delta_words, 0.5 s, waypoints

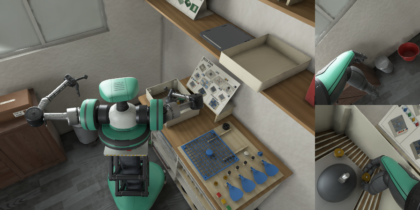R 181 1464 1339, 0 100 0, 79 0 61, 28, tips 15 25 123, 24 68 125, 5 67 124, -10 40 59, -22 39 53. L -614 1176 1211, 0 100 0, 42 0 -91, 96, tips 15 12 123, 21 -106 124, 4 -106 125, -13 -107 122, -28 -104 102. Base. Camera 2271, 0 74 67, 100 1 0

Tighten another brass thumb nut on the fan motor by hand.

R down 3 tipaway 1 ccw 35 open 2t500499501i500502500m501502501r500500506l501500504 L right 0 tipaway 0 B500500500
